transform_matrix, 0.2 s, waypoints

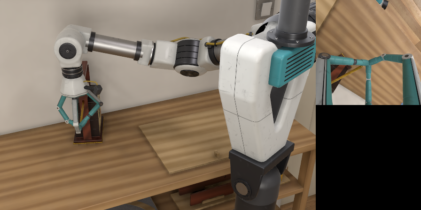R 570 105 137, -1 0 -100, 19 98 -1, 0, tips 0 -4 166, 5 3 167, -4 3 167. Base. Camera -394 725 878, 61 -61 -50, -71 -70 -1
matrix: -0.982 0.189 -0.008 0.570 0.189 0.982 -0.004 0.105 0.007 -0.005 -1.000 0.137; gripper: 0.000; thumb: 0.000 -0.004 0.166; index: 0.005 0.003 0.167; middle: -0.004 0.003 0.167
base: 0.000 0.000 0.000

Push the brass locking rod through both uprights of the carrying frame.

matrix: -0.982 0.190 -0.008 0.574 0.190 0.982 -0.004 0.101 0.007 -0.005 -1.000 0.136; gripper: 0.007; thumb: 0.000 0.008 0.159; index: -0.009 -0.005 0.158; middle: 0.010 -0.006 0.158
